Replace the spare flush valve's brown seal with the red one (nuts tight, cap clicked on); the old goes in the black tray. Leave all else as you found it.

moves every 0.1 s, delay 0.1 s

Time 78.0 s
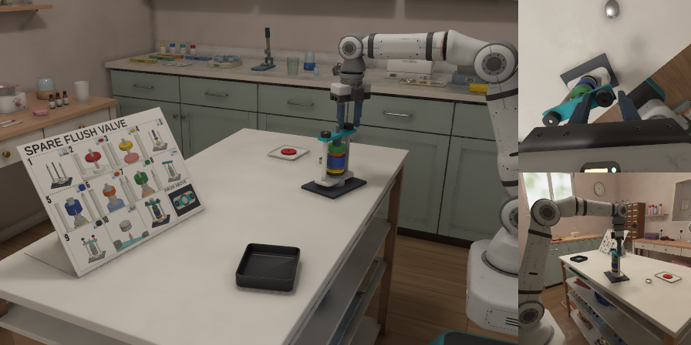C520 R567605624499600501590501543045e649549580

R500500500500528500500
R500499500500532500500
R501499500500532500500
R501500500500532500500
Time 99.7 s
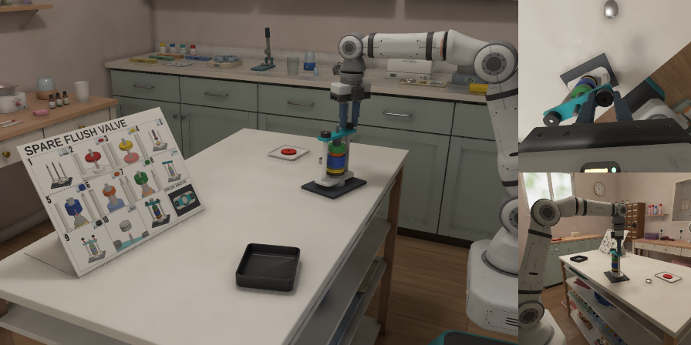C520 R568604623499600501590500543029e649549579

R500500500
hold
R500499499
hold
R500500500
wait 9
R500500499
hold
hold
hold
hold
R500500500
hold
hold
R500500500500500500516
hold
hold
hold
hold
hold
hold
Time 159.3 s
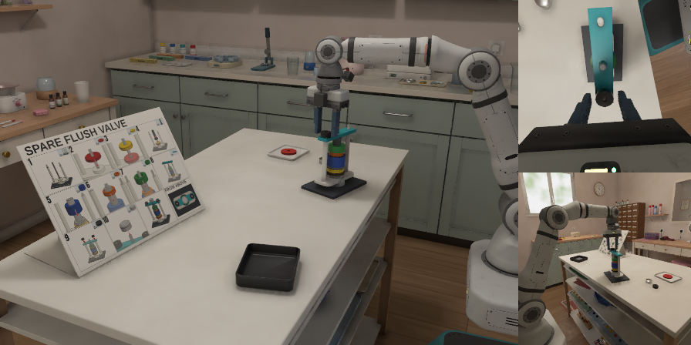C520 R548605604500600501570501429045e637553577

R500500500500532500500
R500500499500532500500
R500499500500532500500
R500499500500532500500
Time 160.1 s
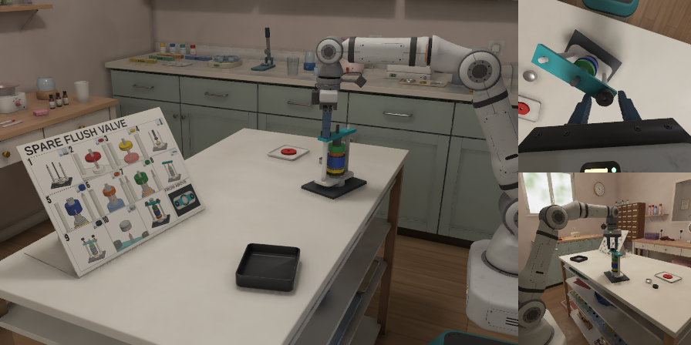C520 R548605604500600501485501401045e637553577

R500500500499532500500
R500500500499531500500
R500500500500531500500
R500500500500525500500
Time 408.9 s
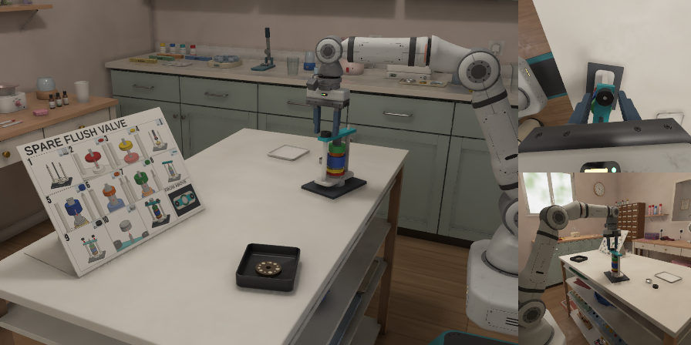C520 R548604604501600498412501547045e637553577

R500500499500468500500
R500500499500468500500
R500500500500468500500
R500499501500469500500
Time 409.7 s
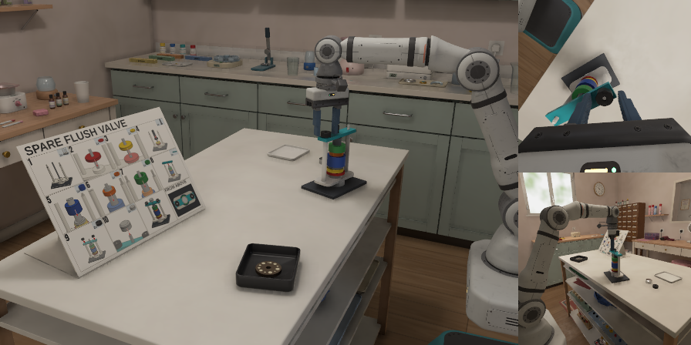C520 R548604604502600499410501457045e636553577

R500499500500468500500
R500500499500468500500
R501500500500468500500
R500500500500468500500
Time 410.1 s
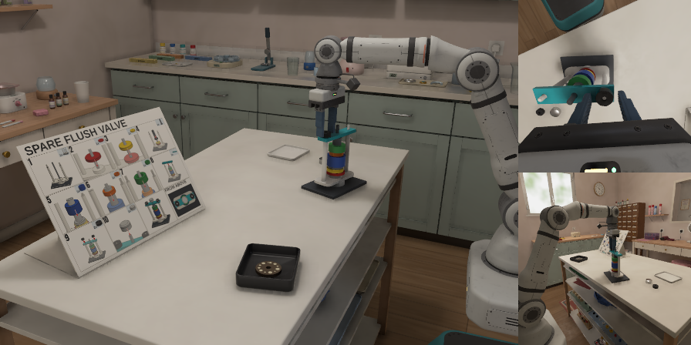C520 R548604604502600500438502421045e636553577

R500500500500468500500
R501499500500468500500
R501499500500468500500
R500500500500469500500
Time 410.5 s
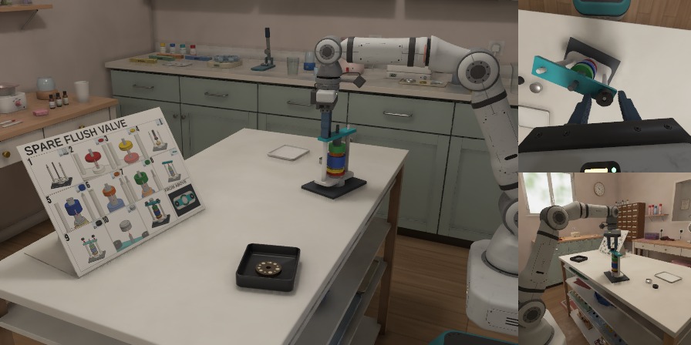C520 R548604604502600501481502402045e636553577

R500500500500469500500
R500500500500475500500
R500499500500487500500
hold
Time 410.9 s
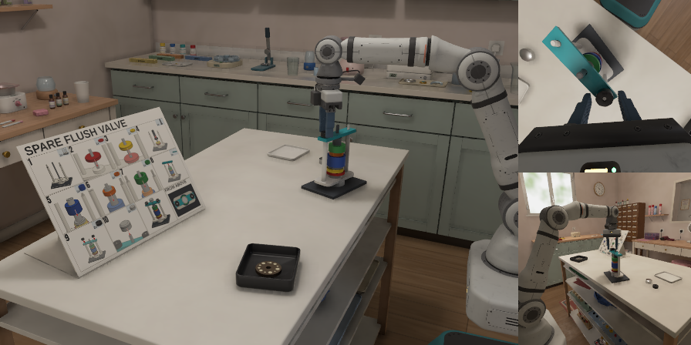C520 R548604604501600502523501403045e636553577

hold
R500500500
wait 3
R500500500500500500494
hold
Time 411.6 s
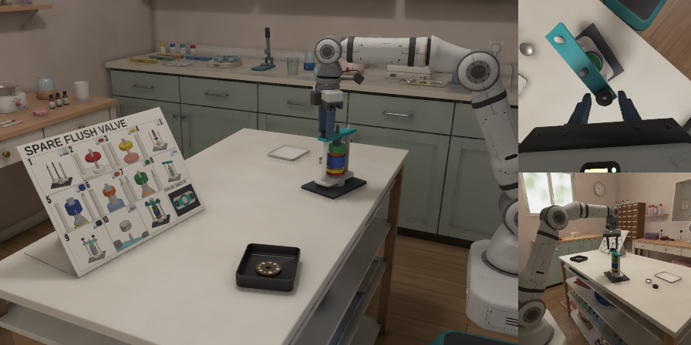C520 R548604604501600502526501403045e636553577

hold
R500500500500500500494
hold
R500500500500500500494
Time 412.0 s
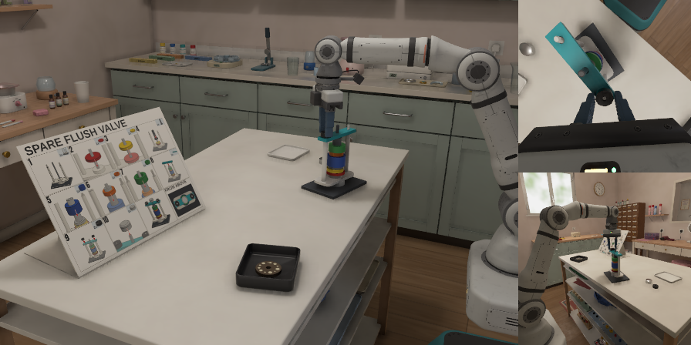C520 R548605604501600502526501403033e636553577

hold
R501499500500500500494
hold
hold
hold
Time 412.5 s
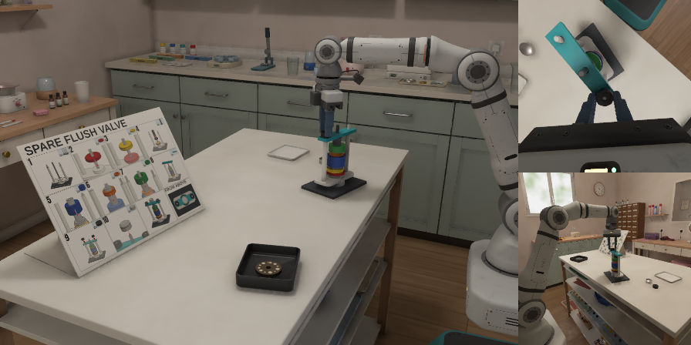C520 R548605604501600502526501403029e636553577

hold
R500499500
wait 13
R500499500501509500500
R500499500501525500500
R500499500500537500500
R500499500500541500500
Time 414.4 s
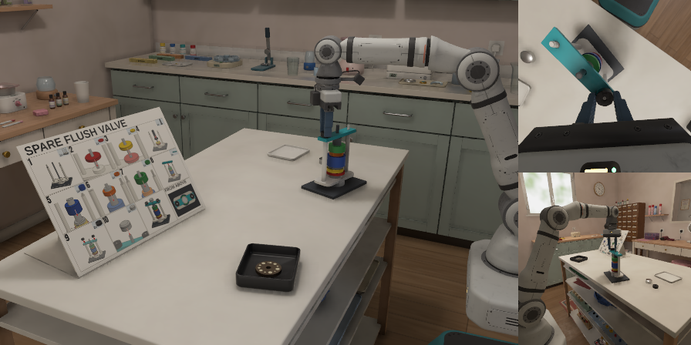C520 R548605604502600502510502401029e636553577

R500499500500541500500
R500499500500541500500
R500499500500541500500
R500499500500541500500
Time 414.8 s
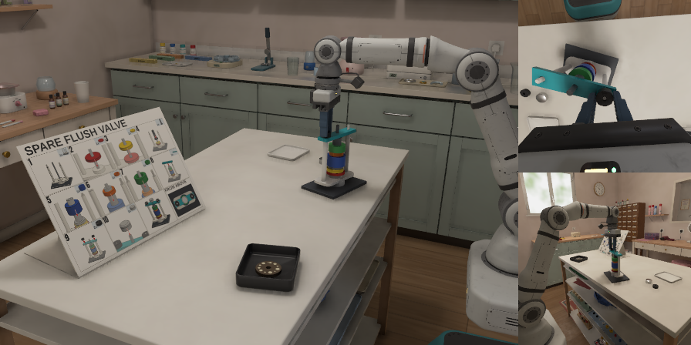C520 R548605604503600500453502412029e636553577

R500499500500541500500
R500499500501541500500
R500499500501541500500
R501499500500542500500
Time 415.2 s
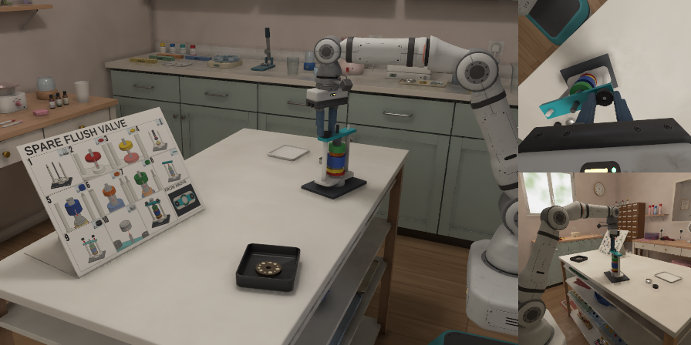C520 R548605604502600499411502454029e636553577

R500499500500542500500
R500499500500541500500
R500499500500541500500
R500499500500541500500
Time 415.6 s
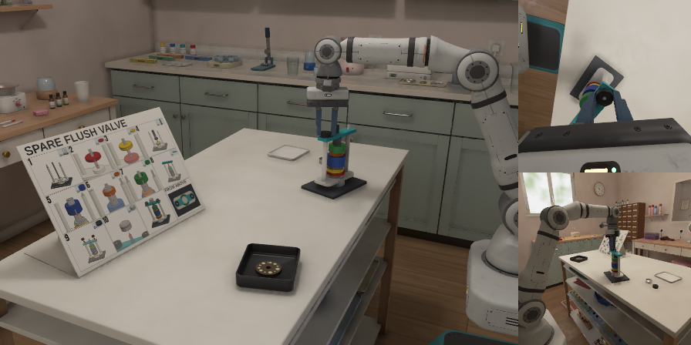C520 R548605605502600498401502512029e636553577

R500499500500541500500
R500499500500541500500
R500499500500541500500
R500499500500541500500
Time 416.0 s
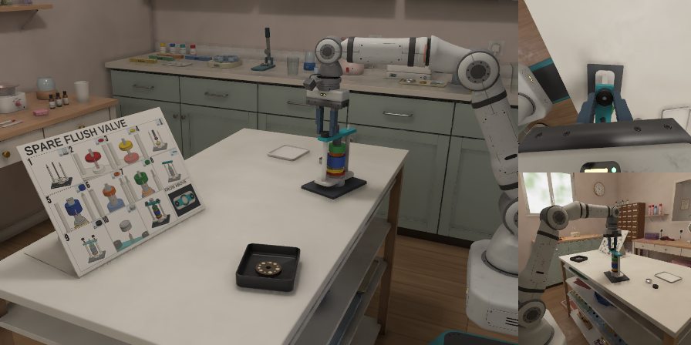C520 R548605605500600498424502565029e636553577

R500499500500542500500
R500499500500533500500
R500499500500516500500
hold
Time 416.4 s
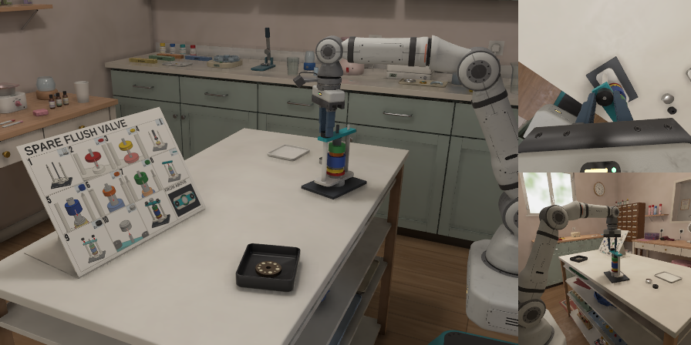C520 R548605604499600498471502596029e637553577

hold
R500500500500500500516
hold
hold
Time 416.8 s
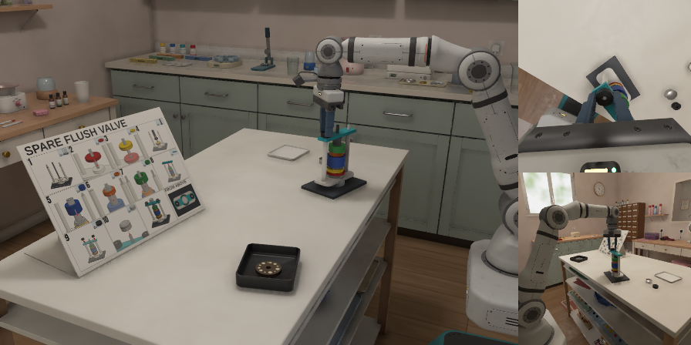C520 R548605604499600498474502597030e637553577

hold
hold
hold
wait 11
R500499500500493500500
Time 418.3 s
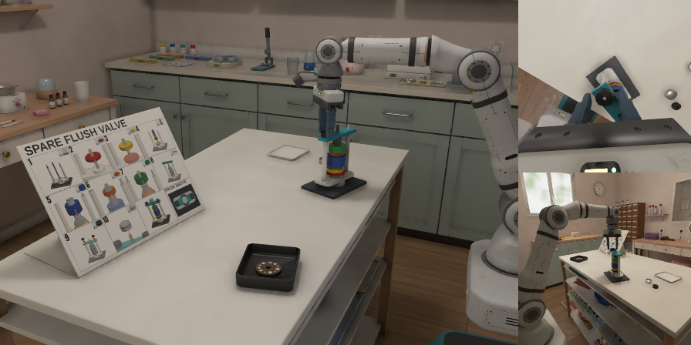C520 R548605604499600498474502597045e637553577

R500499500500481500500
R500500500500472500500
R500500500500468500500
R500500500500468500500
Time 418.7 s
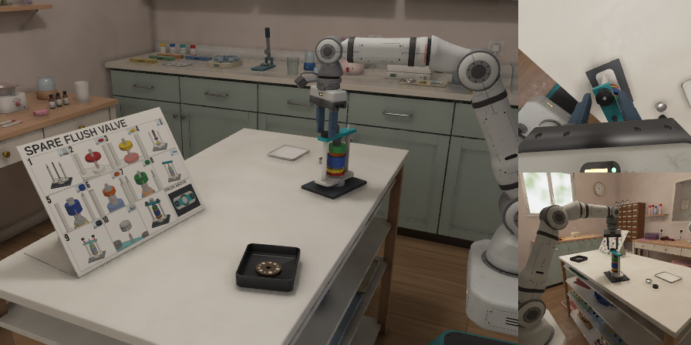C520 R548605604500600498447502585045e637553577

R500500500500468500500
R501500499500468500500
R501499499500468500500
R500499500500468500500
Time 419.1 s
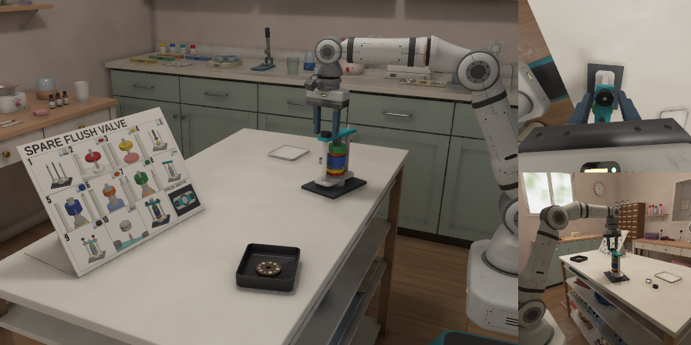C520 R548605604501600498415502552045e636553577

R500500500500468500500
R500500500500468500500
R501499500500468500500
R500500500500468500500
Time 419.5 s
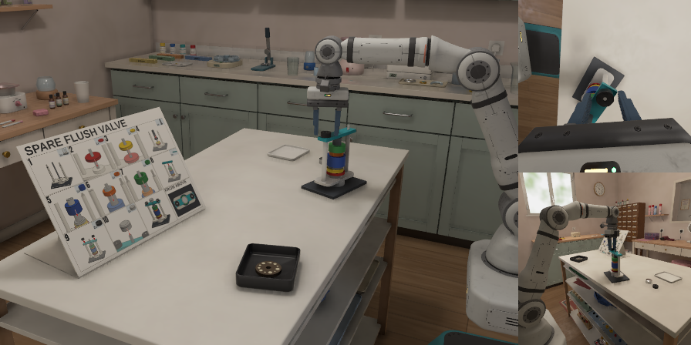C520 R548605604502600498400502508045e636553577

R500500500500469500500
R500500500500469500500
R500500500500468500500
R500500500500468499500
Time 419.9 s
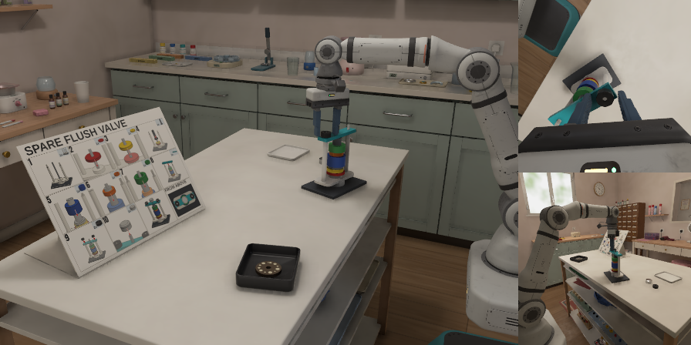C520 R548605604502600499407502463045e636553577

R500500500500468499500
R500499500500468500500
R500499500500468500500
R500499500500468500500
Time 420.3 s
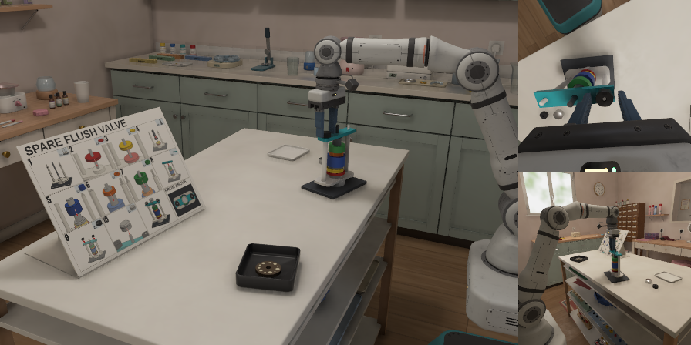C520 R548605604503600500434502425045e636553577

R500500500500468500500
R501500500500468500500
R500500500500468500500
R500500501500468500500
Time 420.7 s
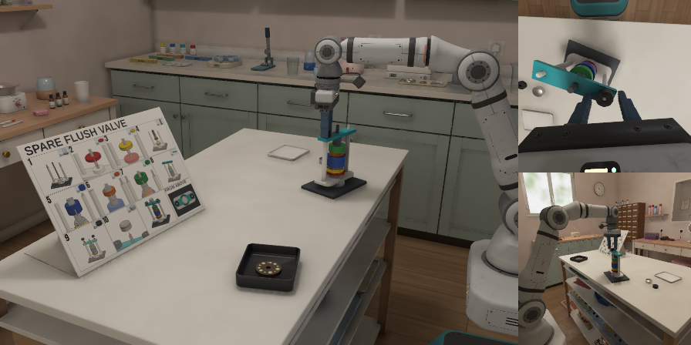C520 R548605604502600502475502403045e636553577

R500500501500469500500
R501499500500469500500
R500500500500475500500
R500500500500487500500
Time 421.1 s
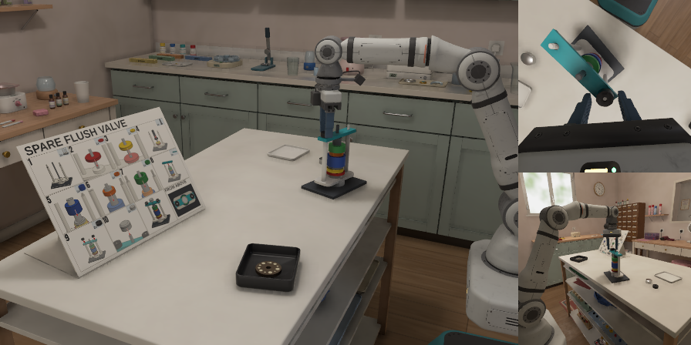C520 R548605604501600502520502402045e636553577

hold
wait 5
R500500500500500500494
hold
hold
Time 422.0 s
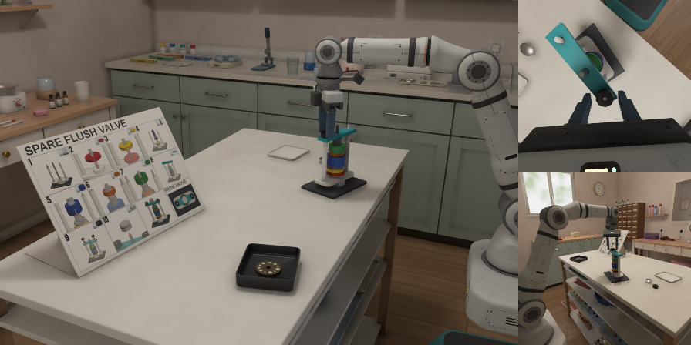C520 R548605604501600502526502403045e636553577

hold
R500499500500500500494
hold
R500500500500500500494
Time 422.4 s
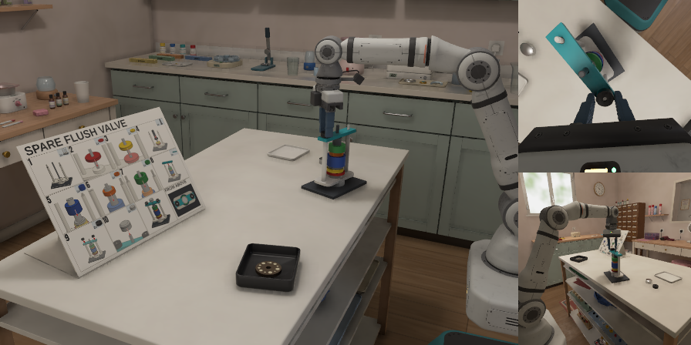C520 R548605604501600502526502403033e636553577

hold
R500500501500500500494
hold
R500500501500500500494
hold
R500500500
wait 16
R500500500500509500500
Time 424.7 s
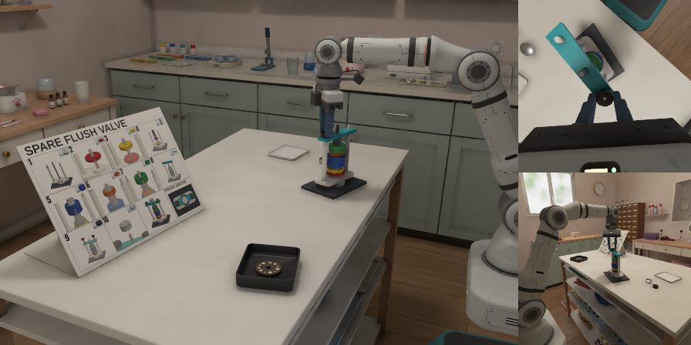C520 R548605604501600502526502403029e636553577

R500500500500525500500
R500500500500537500500
R500500500500541500500
R500500500500541500500
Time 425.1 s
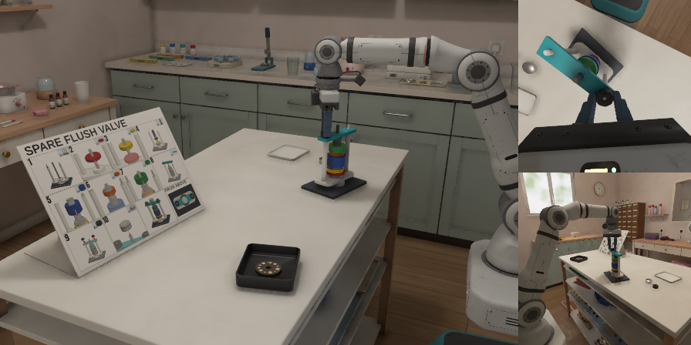C520 R548605604502600502496502400029e636553577

R500500500500541500500
R500500500500541500500
R500500500500541500500
R500500500500541500500
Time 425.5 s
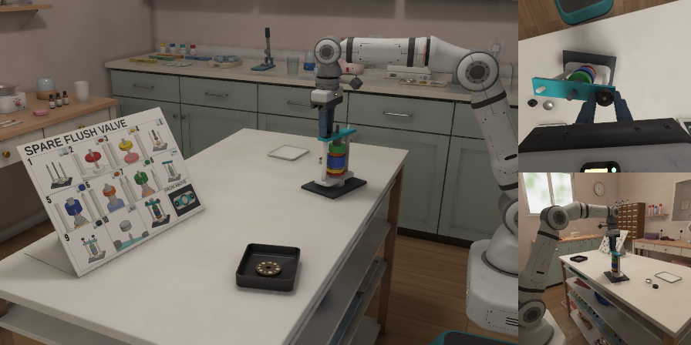C520 R548605604503600500440502420029e636553577

R500500500500541500500
R500500500500541500500
R500500500500542500500
R500500500500542500500
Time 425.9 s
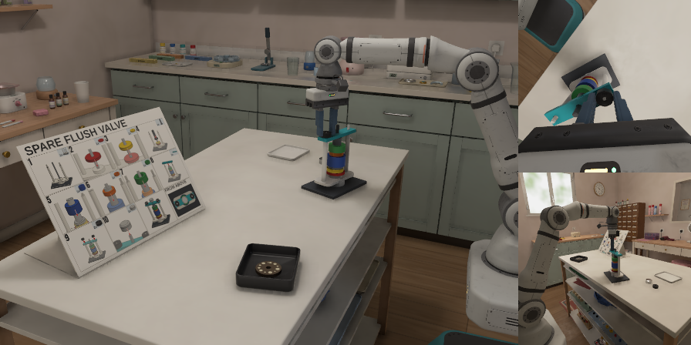C520 R548605604502600499406502467029e636553577

R500500500500541500500
R500500500500541500500
R500500500500541500500
R500500500500541500500
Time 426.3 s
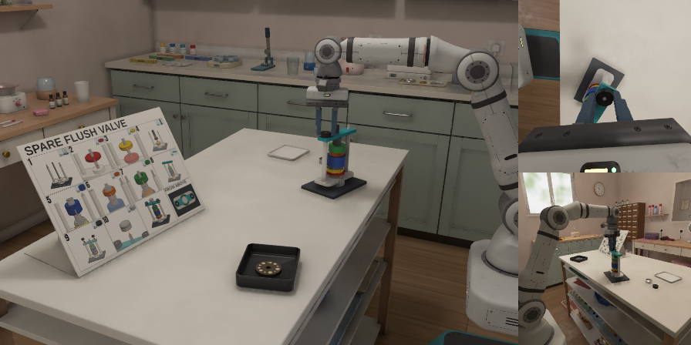C520 R548605604501600498404502526029e636553577

R500500500500541500500
R500500500500541500500
R500500500500541500500
R500500500500542500500
